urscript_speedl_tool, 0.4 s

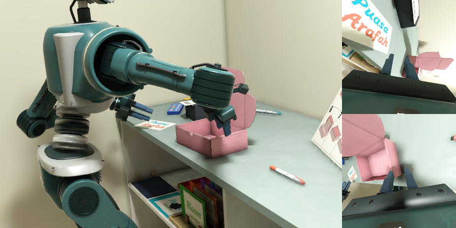R 129 426 1419, 16 83 53, 46 41 -79, 30. L -128 471 1835, 90 43 -2, 39 -84 -38, 30. Base. Camera 1338, -2 25 97, 100 8 0

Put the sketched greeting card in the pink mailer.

speedl(in_tool([0.000, 0.000, 0.000, 0.00, 0.00, 0.00]), a=5) # right
rq_move(186) # right
speedl(in_tool([0.030, -0.089, -0.091, -0.38, 0.26, -0.41]), a=5) # left
rq_move(186) # left
set_base([0.000, 0.000, 0.000])
